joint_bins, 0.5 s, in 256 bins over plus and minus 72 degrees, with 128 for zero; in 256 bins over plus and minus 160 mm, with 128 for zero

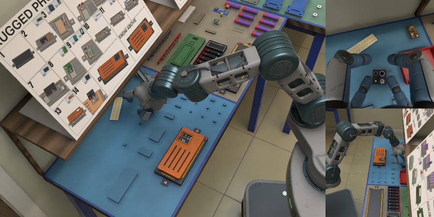R joints 67 -81 28 87 34 36 160, 658 -188 66, 45 -35 -82, -89 -19 -41, 52, tips 0 -35 158, 35 0 157, 0 35 158, -36 0 158. Torso joints 463. Base. Camera 435 551 1061, 12 -58 -81, -99 -10 -8

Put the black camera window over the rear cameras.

114 136 139 123 146 132 115 82 128 128 128 128 128 128 128 128 128 128 128 128 128 128 128 128
